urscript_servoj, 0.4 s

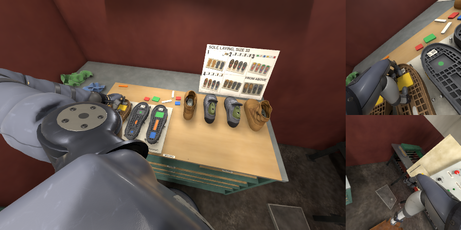R joints 71 91 -46 127 73 -91 57, 423 -421 364, 0 0 -100, 91 -42 0, 96, tips 15 -12 123, 21 106 124, 4 106 125, -13 107 122, -28 104 102. L joints 69 117 -121 109 -4 -15 109, 239 614 50, 8 -1 -100, -82 -56 -6, 20, tips 16 -22 107, 17 -70 108, 6 -44 64, -10 -43 57, -21 -42 52. Torso joints 799. Base. Head 45 53. Camera 103 52 642, 42 42 -80, 70 -71 0
servoj([1.2415, 1.5933, -0.8082, 2.2115, 1.2760, -1.5818, 1.0034]) # right
rq_move(0) # right
set_thumb([0.015, -0.012, 0.123]) # right
set_index([0.021, 0.106, 0.124]) # right
set_middle([0.004, 0.106, 0.125]) # right
set_ring([-0.013, 0.107, 0.122]) # right
set_little([-0.028, 0.104, 0.102]) # right
servoj([1.1968, 2.0466, -2.1195, 1.9029, -0.0782, -0.2590, 1.9018]) # left
rq_move(202) # left
set_thumb([0.016, -0.022, 0.107]) # left
set_index([0.017, -0.070, 0.108]) # left
set_middle([0.006, -0.044, 0.064]) # left
set_ring([-0.010, -0.043, 0.057]) # left
set_little([-0.021, -0.042, 0.052]) # left
set_torso([0.799])
set_base([0.000, 0.000, 0.0000])
set_head([0.7802, 0.9324])

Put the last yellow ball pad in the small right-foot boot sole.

servoj([1.2061, 2.0468, -2.1299, 1.9059, -0.0840, -0.2645, 1.9033]) # left
rq_move(242) # left
set_thumb([0.017, -0.024, 0.105]) # left
set_index([0.018, -0.064, 0.106]) # left
set_middle([0.006, -0.045, 0.064]) # left
set_ring([-0.010, -0.042, 0.058]) # left
set_little([-0.021, -0.041, 0.053]) # left
set_base([0.000, 0.000, -0.0001])
